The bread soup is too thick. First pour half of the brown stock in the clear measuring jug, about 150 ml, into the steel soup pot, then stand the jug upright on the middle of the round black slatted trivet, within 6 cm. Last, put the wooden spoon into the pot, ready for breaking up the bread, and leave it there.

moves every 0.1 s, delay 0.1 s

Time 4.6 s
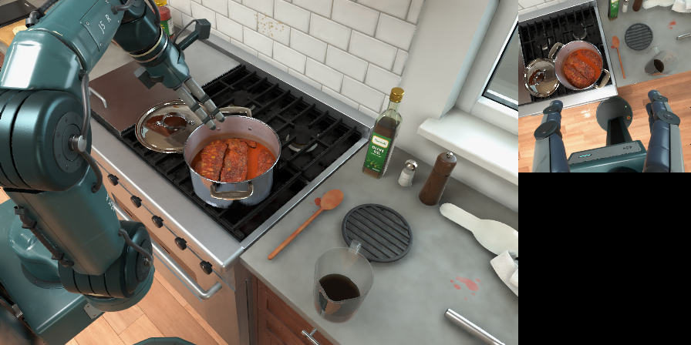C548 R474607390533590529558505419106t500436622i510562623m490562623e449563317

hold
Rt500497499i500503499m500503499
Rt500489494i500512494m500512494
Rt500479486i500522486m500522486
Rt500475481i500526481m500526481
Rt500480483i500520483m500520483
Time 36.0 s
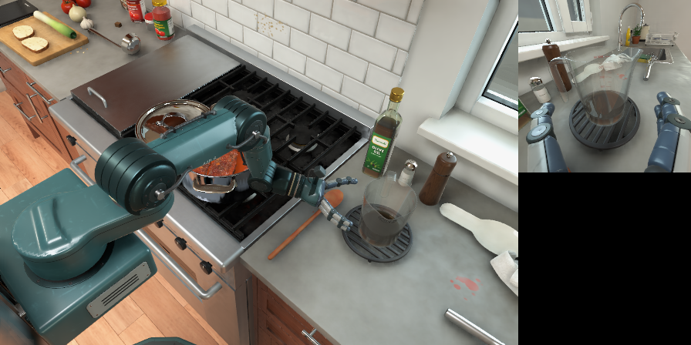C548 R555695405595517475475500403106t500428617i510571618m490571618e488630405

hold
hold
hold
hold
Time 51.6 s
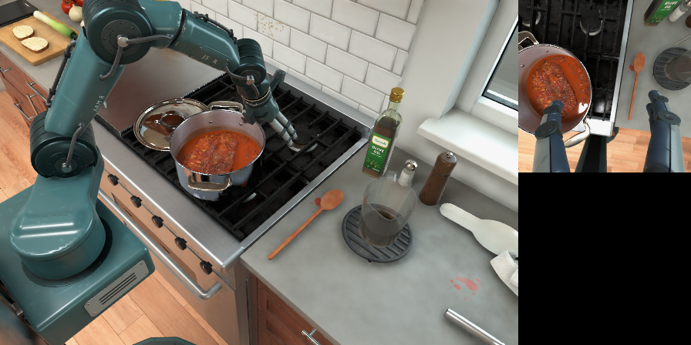C548 R506656426519594528584500446106t500437622i510563623m490563623e449574390

hold
hold
hold
hold
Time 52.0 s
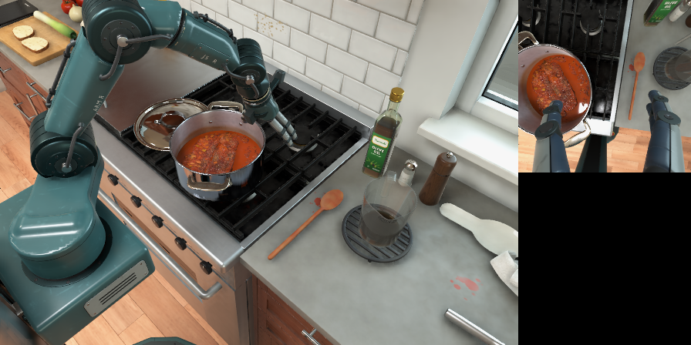C548 R506656426519594528584500446106t500437622i510563623m490563623e449574390

hold
hold
hold
hold
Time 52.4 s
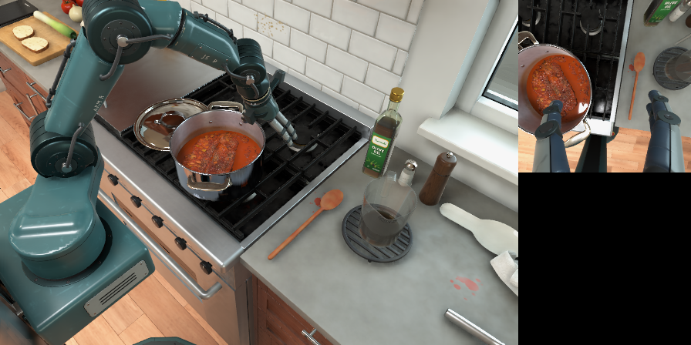C548 R506656426519594528584500446106t500437622i510563623m490563623e449574390

hold
hold
hold
hold
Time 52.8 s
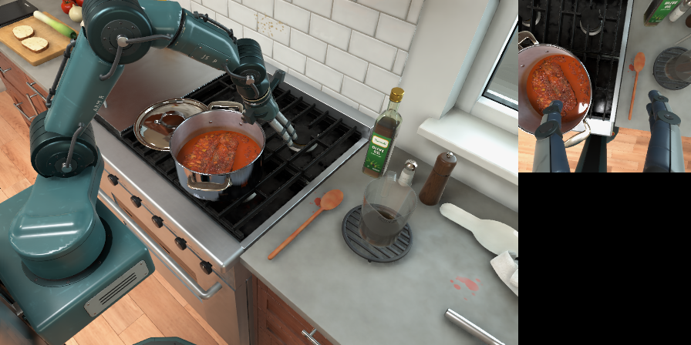C548 R506656426519594528584500446106t500437622i510563623m490563623e449574390

hold
hold
hold
hold
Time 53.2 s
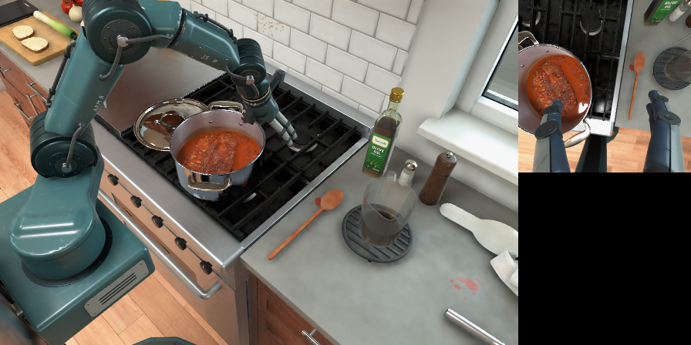C548 R506656426519594528584500446106t500437622i510563623m490563623e449574390

hold
R497509501t500504500i500496500m500496500
R494519505t500512500i500488500m500488500
R491528508i500488500m500488500
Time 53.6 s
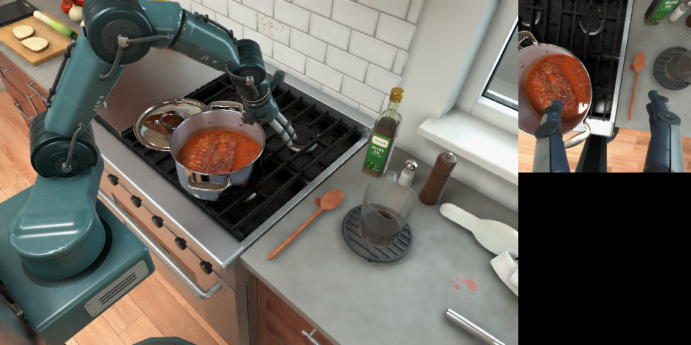C548 R505659427518594528584500446106t500439623i510560623m490560623e450575391

R489534509499500501500t500510499i500489499m500489499
R488537510t500507499i500489498m500489498
R489537509t500506499i500488494m500488494
R492538505t500505500i500487489m500487489
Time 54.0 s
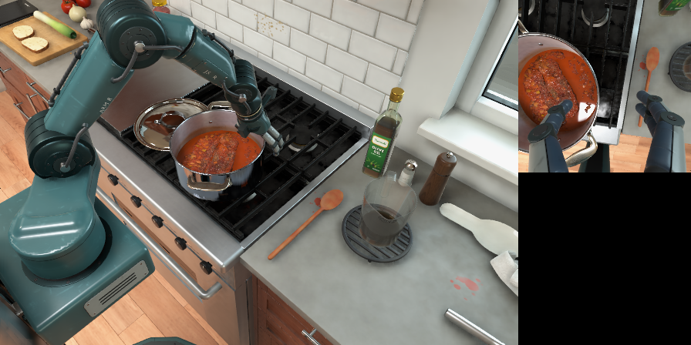C548 R500676432517595527584500446074t500453622i510541621m490542621e454582397

R495537502500501500500t500506497i500488488m500488488
R498531500t500507494i500490491m500490491
R500523499t500509491i500497496m500497496
R500516498t500512489i500497499m500497499
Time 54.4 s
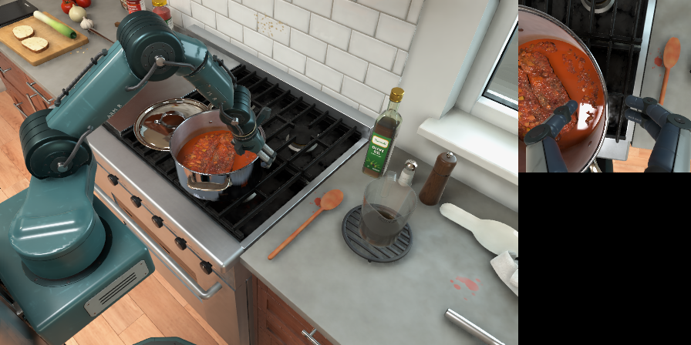C548 R498689433518595527584500445054t500460618i510529610m490529610e458591400

R500511498t500510492
R500505498t500508500i500495499m500495499
Rt500494505i500499500m500499500
Rt500497500
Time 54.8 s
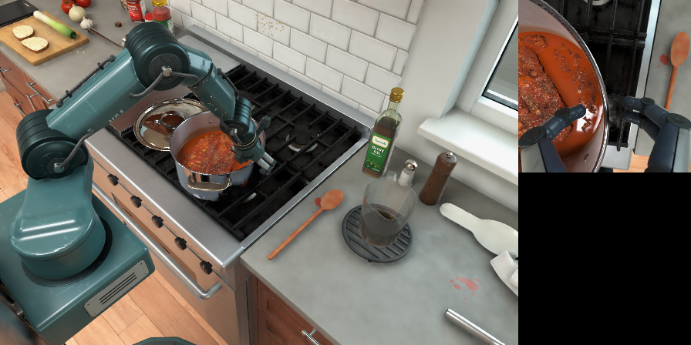C548 R498693433518595527584500445040t500472611i510526609m490526609e458594401

Rt500500496
Rt500504495i500501500
hold
Rt500504499i500496499m500496499
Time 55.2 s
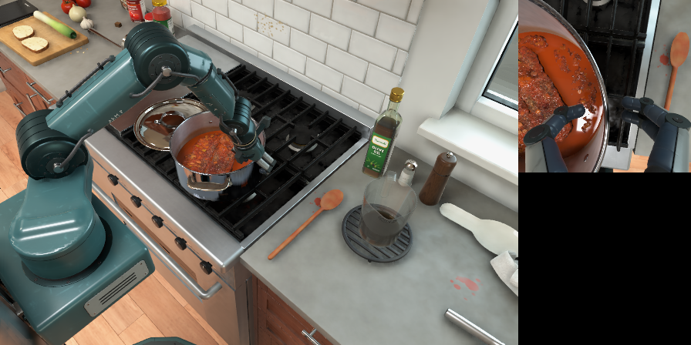C548 R498693433518595527584500445041t500471608i510526609m490526609e458594401

Rt500501500i500501500m500501500
Ri500501500m500501500
hold
hold
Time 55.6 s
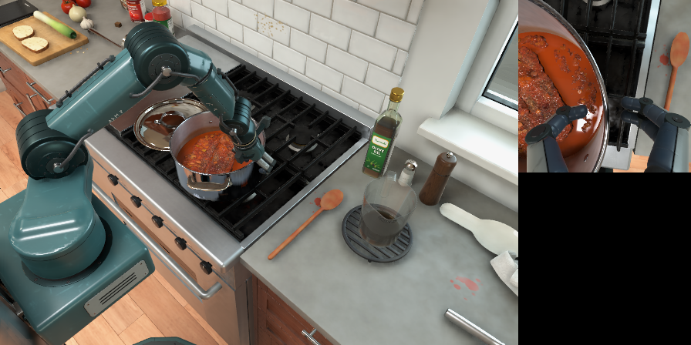C548 R498693433518595527584500445040t500472608i510526609m490526609e458594401

hold
hold
hold
hold
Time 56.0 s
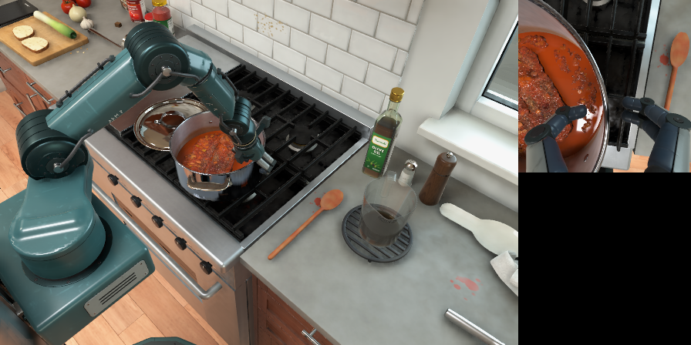C548 R498693433518595527584500445040t500472608i510527609m490526609e458594401

hold
hold
hold
hold
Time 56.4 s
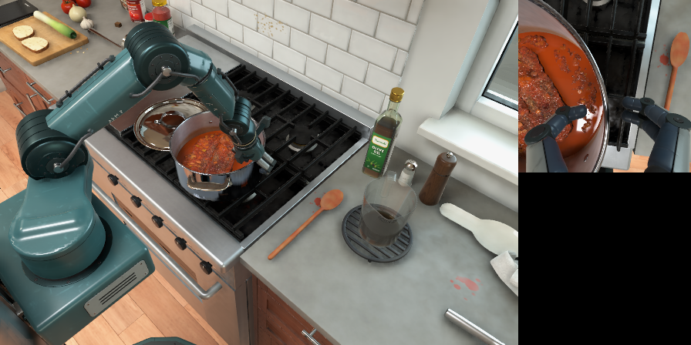C548 R498693433518595527584500445040t500472608i510527609m490526609e458594401

hold
hold
hold
hold
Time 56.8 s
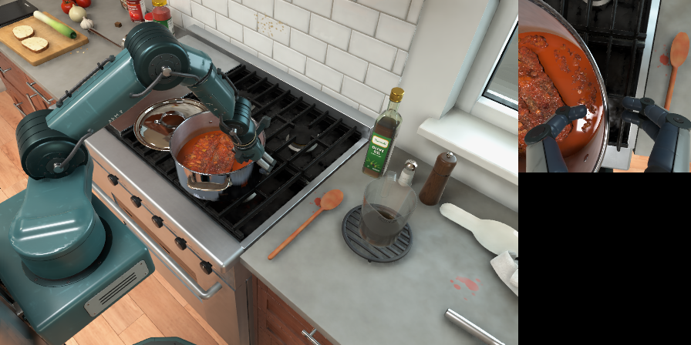C548 R498693433518595527584500445040t500472608i510527609m490526609e458594401

hold
hold
hold
hold
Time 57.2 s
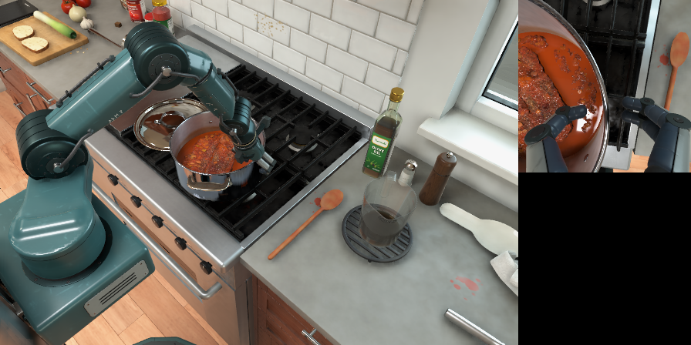C548 R498693433518595527584500445040t500472608i510527609m490526609e458594401

hold
hold
hold
hold
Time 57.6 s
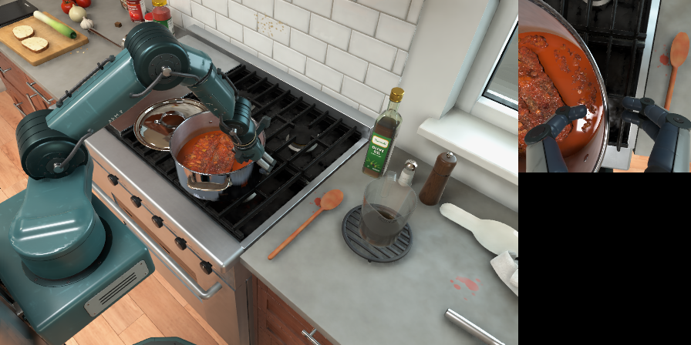C548 R498693433518595527584500445040t500472608i510527609m490526609e458594401

hold
hold
hold
hold
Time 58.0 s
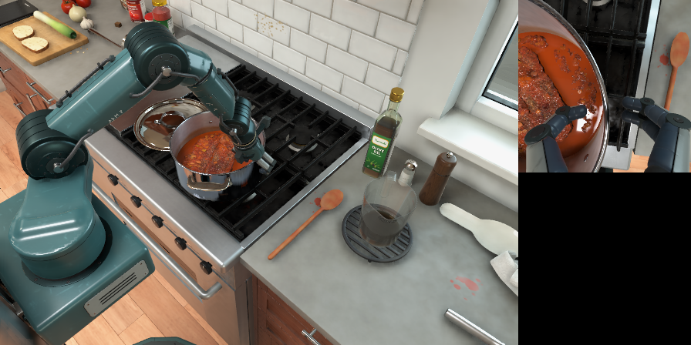C548 R498693433518595527584500445040t500472608i510527609m490526609e458594401

hold
hold
hold
hold
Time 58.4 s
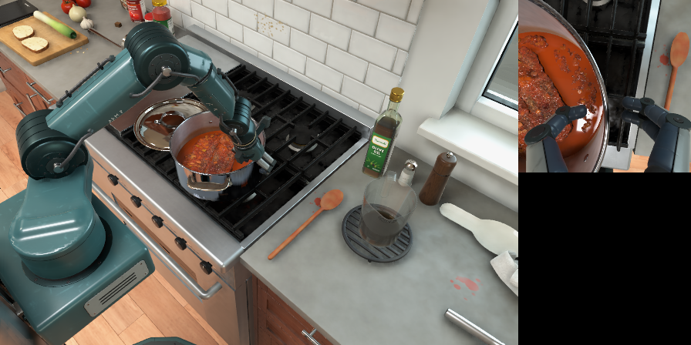C548 R498693433518595527584500445040t500472608i510527609m490526609e458594401

hold
hold
hold
hold
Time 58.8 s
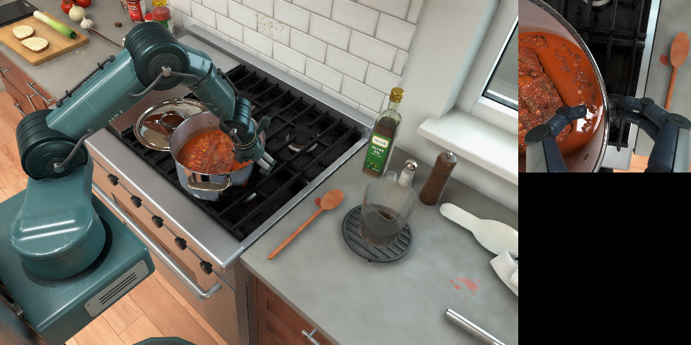C548 R498693433518595527584500445040t500472608i510527609m490526609e458594401

hold
hold
Rt500502500i500498500m500498500
Rt500505500i500495500m500495500
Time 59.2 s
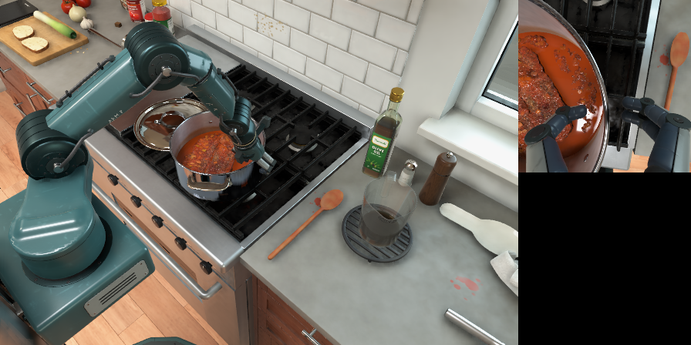C548 R498693433518595527584500445040t500472608i510526609m490526609e458594401

Rt500505500
Rt500504500i500495500m500495500
Ri500495500m500495500
Rt500502500i500495500m500495500
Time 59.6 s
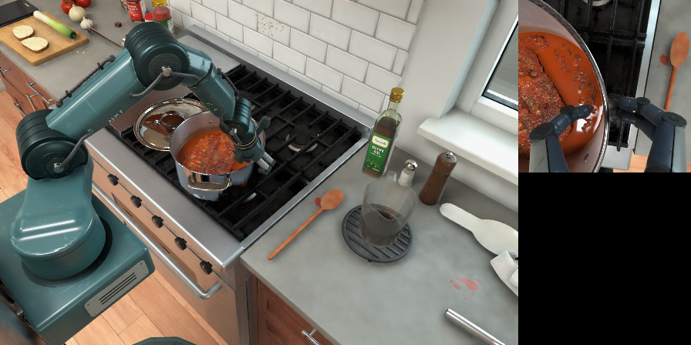C548 R498693433518595527584500445030t500477608i510521609m490521609e458594401

Rt500502500i500495500m500495500
Rt500503500i500495500m500495500
Rt500504500i500495500m500495500
Rt500504499i500495500m500495500
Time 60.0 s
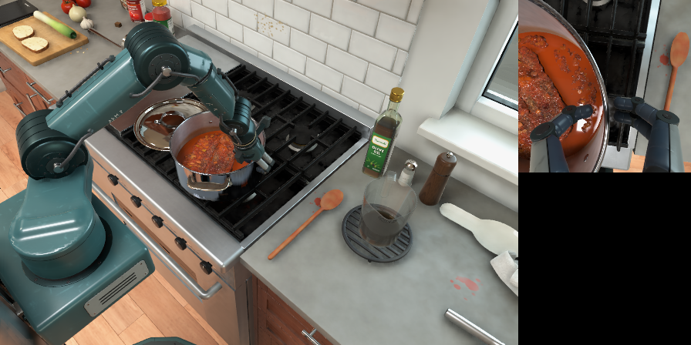C548 R498693433518595527584500445021t500480609i510515609m490515609e458594401

Rt500504499i500495500m500495500
Rt500504500i500495500m500495500
Rt500504500i500495500m500495500
Rt500504500i500495500m500495500
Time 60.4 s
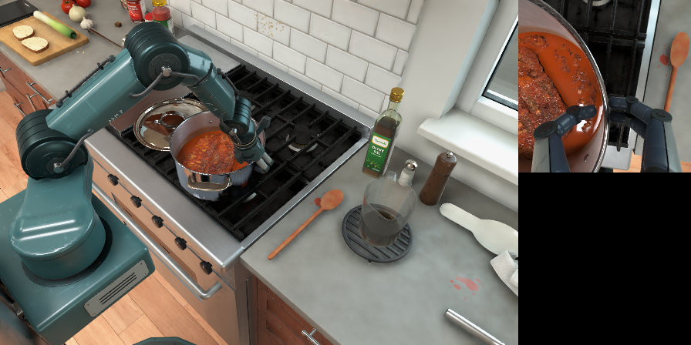C548 R498693433518595527584500445011t500485608i510510609m490510609e458594401

Rt500505500i500495500m500495500
Rt500505500i500495500m500495500
Rt500505500i500500499m500500499
Rt500505500i500501500m500501500
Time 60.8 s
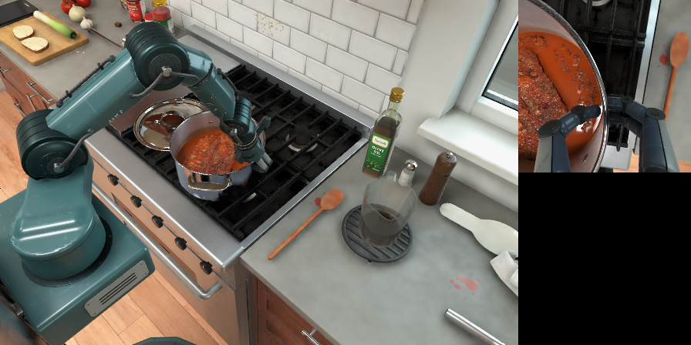C548 R499693433518595527584500445000t500491608i510505610m490505610e458593400

Rt500503500
R503500497t500504497i500494497m500494497
R507500494t500510491i500487492m500487492
R511499492t500516485i500483488m500483488
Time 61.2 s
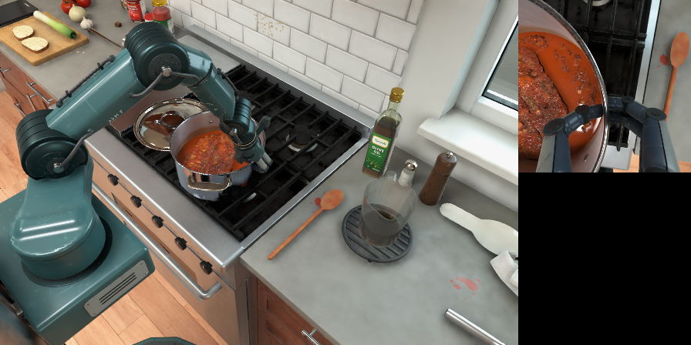C548 R499693433517595527584500446000t500491608i510504608m490504609e459594400

R514499490t500518484i500486490m500485490
R516499488t500519483i500487491m500487490
R516499488i500488491
R516500489
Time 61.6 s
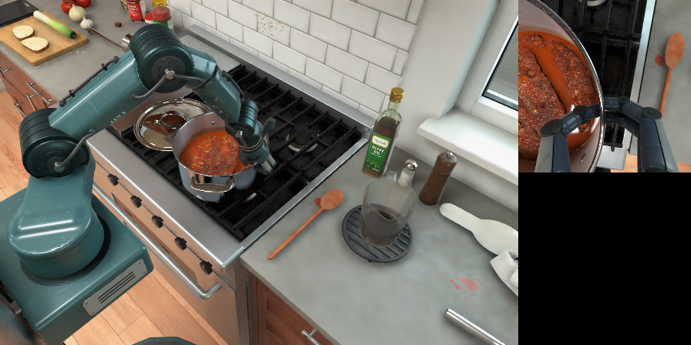C548 R503693430517595527584500446000t500490609i510502608m490503608e462594398

R515500489m500487491
R514500489
R513500490
R508500493
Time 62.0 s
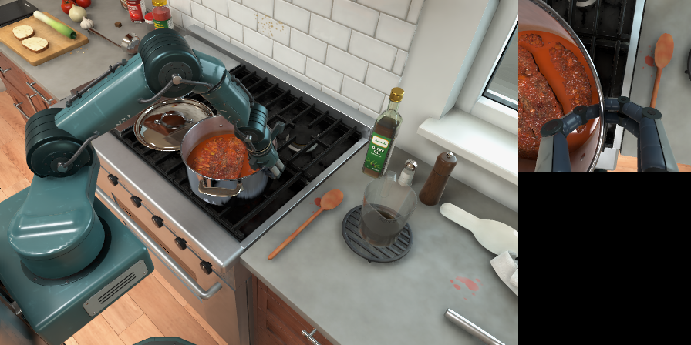C548 R508693426517595527584500445000t500491609i510503608m490503608e465595397

hold
hold
Rt500519481i500488491m500488491
hold
